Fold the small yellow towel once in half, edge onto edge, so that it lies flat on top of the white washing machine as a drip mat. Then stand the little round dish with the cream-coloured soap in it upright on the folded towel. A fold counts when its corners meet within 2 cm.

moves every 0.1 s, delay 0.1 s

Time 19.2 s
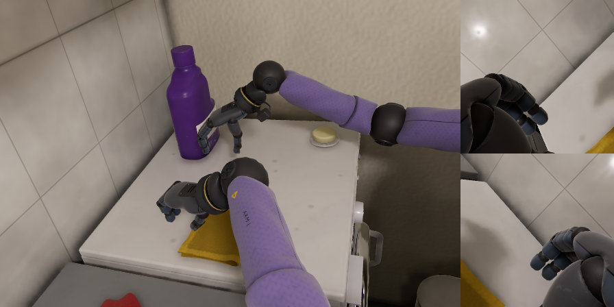C532 R482622446485599501401485507069t516498606i526583606m507583606e578615440 L465621386471594515584533457030t517482605i526437606m507437606e516590295

Rt499478486i500523488
Rt501491492m500510493
Rt501496495
Rt501499498
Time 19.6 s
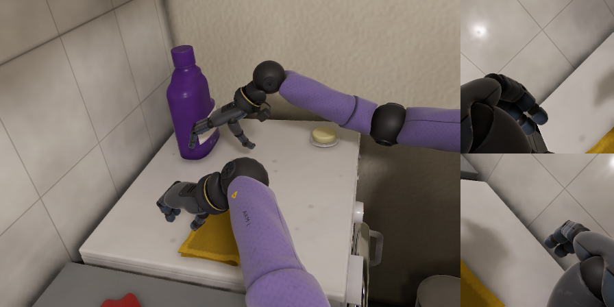C532 R482622446485599501401485507083t516470591i526611593m507611593e578615440 L465621386471594515584533457030t517482605i526437606m507437606e516590295

R507498501500502500500t500505505i500488509m500488509 L505496495t500505500i500495500m500495500
R517499505500506500500t500511509i500488509m500488509 L513492488499500499500e495493489
R529499511500509499500i500488509m500488509 L521487481499500498500e493488479
R538498515500512498500t500508505i500495503m500495503 L528484476499500497500
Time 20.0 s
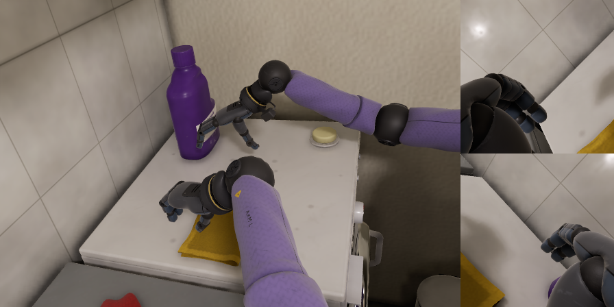C532 R486622448485599502402485513083t517475596i526603600m507603600e581616441 L469620383472595514584532457038t517486605i526433606m507433606e515588292

R542498517499514497500t500505503i500495503m500495503 L532483473499500497500
R543500516499514497500t500504502i500497502m500497502e532502517 L534484472498500497500
R543500517499514497500t500500501i500498501m500499501 L534486472498500496500
R544499517499514498500t500502500i500492502m500496501 L534488472498500496500
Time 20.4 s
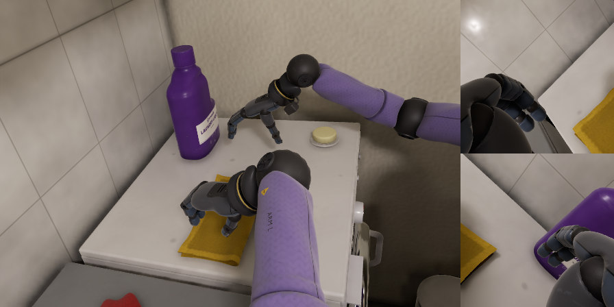C532 R504622455490599504406489532083t517482601i526597603m507597603e595618449 L482613372475596513585528456040t517487605i526432606m507432606e511583280

R543499517498515498500t500498499i500499500m500499500 L534490472498500496500e498490479
R543500518498515497500t500502501i500498501 L535492471498500496500
R543502518499514497500t500509503i500493502m500497501 L534492472498500496500
R543503518499514497500t500502501i500501500m500502500 L531493474498500496500
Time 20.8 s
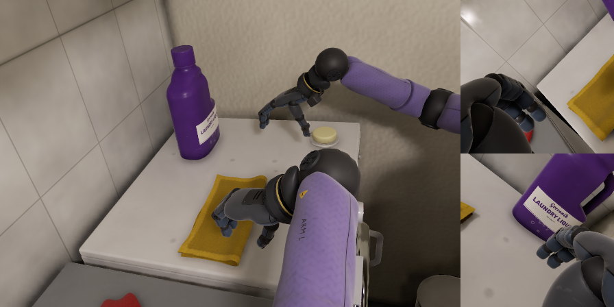C532 R523623463494600503415493553083t517483601i526595604m507595604e611617454 L496610360481598510587522455040t517487605i526432606m507432606e510579271

R543504518498514498500i500502500 L527494478498500497500
R543506517498514498500 L521495482
R538507515498512498500 L514496488499500499500
R530506512499510498500
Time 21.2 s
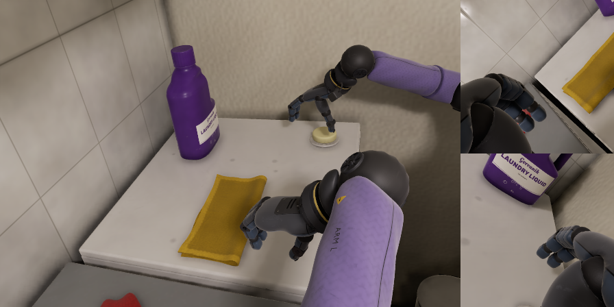C532 R542626471497600502428497569083t517485602i526596604m507596604e629611457 L507608351484598508587518455040t517487605i526432606m507432606e510577265

R524506510499508499500e528461501 L501499498
R522506508499507499500e527441498 Le500498499
R522505507499506499500e519438494
R519502505499505499500e511458493
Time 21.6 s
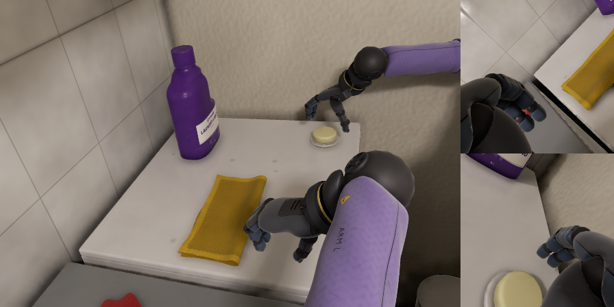C532 R551629475499600501437499577083t517484602i526597604m507597604e643591457 L507608351484598508588517455040t517487605i526432606m507432606e510577264

R511500503
hold
hold
hold
